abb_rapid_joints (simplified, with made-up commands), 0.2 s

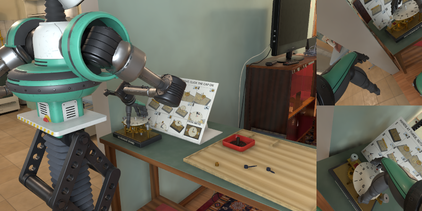R joints 55 13 -91 96 16 -69 73, 406 116 913, 5 3 -100, 94 35 5, 96, tips 15 -17 120, 21 110 122, 4 109 124, -12 107 121, -28 101 104. L joints -57 20 37 138 45 -53 -8, 229 382 941, 0 1 -100, -100 0 0, 96, tips 15 12 123, 21 -106 124, 4 -106 125, -13 -107 122, -28 -104 102. Torso joints 397. Base. Camera -470 -890 1390, 69 66 -29, 68 -73 -5
T_ROB_R: MoveAbsJ [54.7,13.4,-91.1,95.8,16.0,-69.1,73.4], v10, fine, tool0;
T_ROB_R: g_MoveTo 96.0;
T_ROB_R: Set_thumb [15.2,-17.2,119.9];
T_ROB_R: Set_index [21.4,109.9,122.1];
T_ROB_R: Set_middle [4.4,108.9,124.5];
T_ROB_R: Set_ring [-12.3,107.3,121.3];
T_ROB_R: Set_little [-28.1,100.6,104.4];
T_ROB_L: MoveAbsJ [-56.8,20.4,36.8,138.5,45.3,-53.4,-7.8], v10, fine, tool0;
T_ROB_L: g_MoveTo 96.0;
T_ROB_L: Set_thumb [15.0,12.0,123.1];
T_ROB_L: Set_index [21.1,-105.7,124.2];
T_ROB_L: Set_middle [4.0,-106.2,125.3];
T_ROB_L: Set_ring [-12.6,-106.9,121.5];
T_ROB_L: Set_little [-28.2,-104.4,102.2];
Set_torso [396.7];
Set_base [0.0,0.0,0.0];

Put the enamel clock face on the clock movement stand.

T_ROB_R: MoveAbsJ [54.5,13.2,-91.9,95.0,15.1,-68.4,74.1], v40, fine, tool0;
T_ROB_R: Set_thumb [13.6,-12.7,121.0];
T_ROB_R: Set_index [20.6,104.2,124.2];
T_ROB_R: Set_middle [5.7,105.0,124.5];
T_ROB_R: Set_ring [-11.8,105.3,121.8];
T_ROB_R: Set_little [-28.4,101.7,103.2];
T_ROB_L: MoveAbsJ [-56.9,20.4,36.9,138.6,45.4,-53.5,-7.8], v10, fine, tool0;
Set_torso [395.8];
Set_base [-0.1,-0.1,0.0];
